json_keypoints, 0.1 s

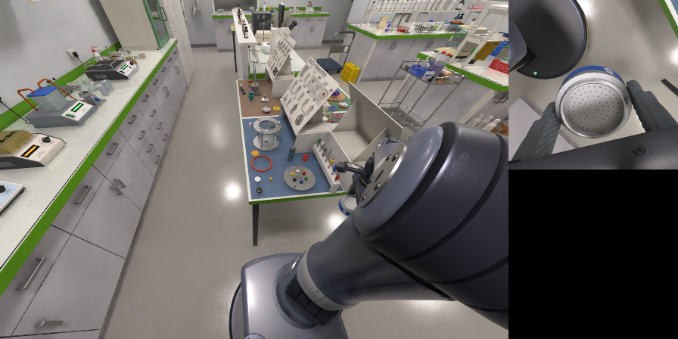R 260 -203 257, 0 0 -100, 94 -34 0, 71. Base. Head -6 49. Camera 18 145 751, 65 -7 -75, -11 -99 0
{"arm": {"points": [260.4, -202.3, 377.3, 217.1, -186.9, 257.4, 303.0, -218.2, 257.2]}, "base": [0.0, 0.0, 0.000], "head": [-0.106, 0.855]}

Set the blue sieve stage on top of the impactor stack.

{"arm": {"points": [260.4, -201.4, 378.2, 220.5, -187.2, 258.2, 299.6, -216.0, 258.1]}, "base": [0.0, 37.3, 0.000]}
